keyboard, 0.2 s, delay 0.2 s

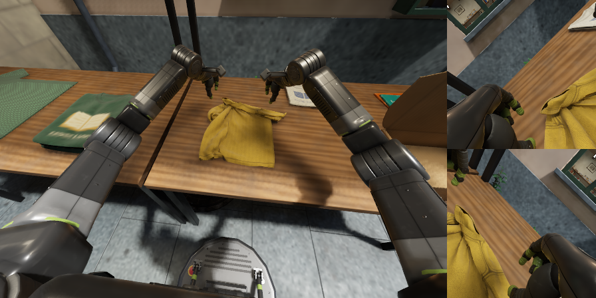R 187 365 555, -2 99 17, -14 -17 97, 22, tips 15 21 124, 15 73 125, 6 43 74, -10 41 66, -22 39 59. L -49 369 602, 6 99 16, -36 17 -92, 25, tips 15 -19 124, 15 -75 125, 6 -43 74, -10 -41 66, -22 -39 59. Base. Camera 1293, -1 79 61, 100 1 0

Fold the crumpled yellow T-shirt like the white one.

R> a3 f1 q6 l3 x7 thumb 0 1 0 index 0 -2 0 L> d1 f2 s7 e2 j2 x7 thumb 0 -1 0 index 0 2 0
